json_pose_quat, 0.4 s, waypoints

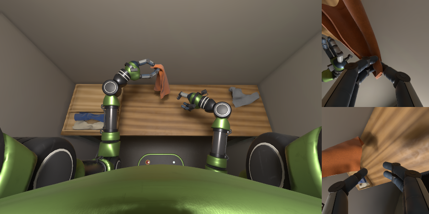R 437 -117 219, 35 48 -80, -52 -61 -59, 35, tips 0 -26 145, 12 25 147, -12 26 147. L 550 24 366, 30 -93 -20, 82 14 56, 0, tips 0 7 145, 12 -2 146, -12 -3 148. Base. Head 0 66. Camera 92 0 918, 41 0 -91, 0 -100 0
{"right": {"position": [0.437, -0.117, 0.219], "rotation": [0.300, -0.893, 0.322, -0.089], "gripper": 0.035, "thumb": [0.000, -0.026, 0.145], "index": [0.012, 0.025, 0.147], "middle": [-0.012, 0.026, 0.147]}, "left": {"position": [0.550, 0.024, 0.366], "rotation": [0.597, 0.623, 0.463, -0.203], "gripper": 0.000, "thumb": [0.000, 0.007, 0.145], "index": [0.012, -0.002, 0.146], "middle": [-0.012, -0.003, 0.148]}, "base": [0.000, 0.000, 0.000], "head": [0.001, 1.150]}

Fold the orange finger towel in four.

{"right": {"position": [0.437, -0.082, 0.227], "rotation": [0.209, -0.937, 0.209, -0.187], "thumb": [0.000, -0.026, 0.146], "index": [0.012, 0.026, 0.147]}, "left": {"thumb": [0.000, -0.022, 0.127], "index": [0.012, 0.019, 0.134], "middle": [-0.012, 0.022, 0.134]}, "head": [0.002, 1.149]}
